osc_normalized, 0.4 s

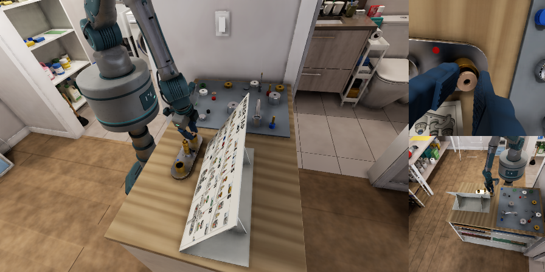R 458 -203 60, 5 24 -97, 20 95 25, 23. Base. Camera 694 -761 615, -23 68 -70, 97 24 -8

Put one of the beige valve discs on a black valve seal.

[-0.001, 0.001, -0.012, 0.000, 0.000, 0.000, 0.55, 0.000, 0.000, 0.000]
